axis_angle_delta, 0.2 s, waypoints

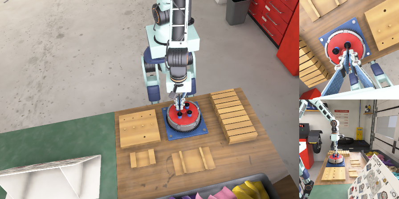R 464 -27 139, 0 0 -100, -20 -98 0, 3. Base. Camera 1023 -134 903, -63 -2 -77, 13 98 -13

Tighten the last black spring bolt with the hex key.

position: 0.0 0.1 -0.1; rotation: -0.01 -0.07 -1.00 7.5; gripper: 0.0
base: 0.0 0.0 0.0
